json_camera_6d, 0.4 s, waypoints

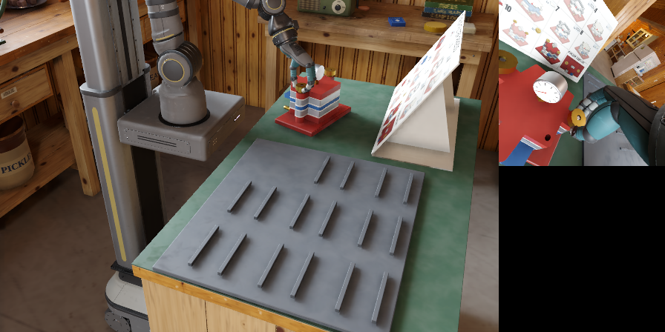R 137 -210 1293, 1 84 55, 66 41 -63, 24, tips 9 21 104, 18 58 105, 3 57 104. Base. Camera 657, -1 -84 -55
{"arm": {"position": [0.137, -0.210, 1.293], "rotation": [0.754, -0.366, 0.545, 0.657, 0.411, -0.633], "gripper": 0.024, "thumb": [0.009, 0.021, 0.104], "index": [0.018, 0.058, 0.105], "middle": [0.003, 0.057, 0.104]}, "base": [0.000, 0.000, 0.000]}

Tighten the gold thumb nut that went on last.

{"arm": {"position": [0.137, -0.211, 1.291], "rotation": [0.813, -0.324, 0.483, 0.582, 0.442, -0.683], "gripper": 0.008, "thumb": [0.018, 0.049, 0.093], "index": [0.017, 0.037, 0.098], "middle": [0.003, 0.047, 0.101]}, "base": [0.000, 0.000, 0.000]}
